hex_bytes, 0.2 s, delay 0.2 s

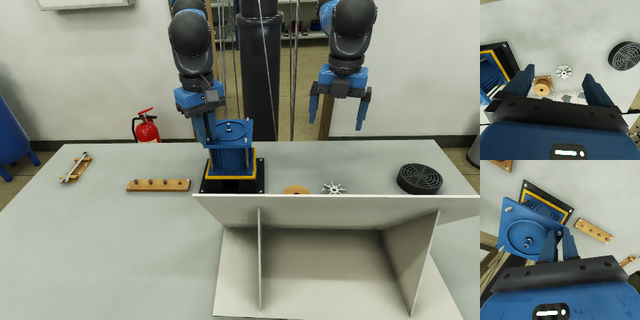R -101 361 543, 0 100 0, -82 -1 -57, 15. L 202 356 573, 0 100 0, 92 0 -38, 94. Camera 525, -4 63 78, 100 6 0

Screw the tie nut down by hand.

7F980C7DC80B8077CCD6C7FF7FE800800800801000
